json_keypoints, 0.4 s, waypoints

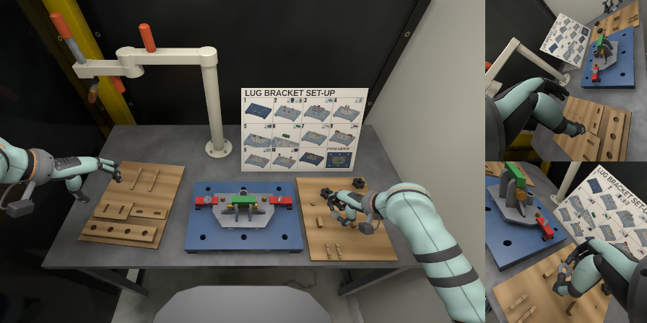R 351 -252 117, -13 15 -98, 94 34 -7, 11, tips 14 22 90, 15 54 91, 5 37 56. L 347 317 262, -1 -1 -100, -77 64 0, 60, tips 13 -3 104, 20 -75 105, 5 -76 105. Base. Head 0 50. Camera 81 1 690, 62 0 -78, 0 -100 0
{"right": {"points": [366.0, -270.8, 234.2, 336.0, -257.6, 117.7, 365.2, -246.9, 115.6], "thumb": [14.2, 21.7, 90.3], "index": [14.6, 54.1, 91.4], "middle": [5.4, 36.9, 55.9]}, "left": {"points": [347.3, 317.6, 382.1, 316.0, 342.4, 262.2, 377.1, 291.4, 262.1], "thumb": [12.5, -3.3, 104.5], "index": [19.7, -75.5, 105.5], "middle": [5.3, -75.5, 105.4]}, "base": [0.0, 0.0, 0.000], "head": [0.002, 0.871]}

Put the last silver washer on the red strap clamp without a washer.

{"right": {"points": [428.0, -167.5, 232.2, 395.7, -150.5, 117.5, 414.6, -144.6, 114.7], "thumb": [14.1, 24.4, 88.7], "index": [15.7, 49.9, 90.2], "middle": [5.4, 37.3, 53.1]}, "left": {"points": [347.7, 318.0, 382.0, 316.4, 342.7, 262.0, 377.6, 291.6, 262.0], "thumb": [12.5, -3.0, 104.5], "index": [19.6, -75.7, 105.4], "middle": [5.4, -75.0, 105.4]}}
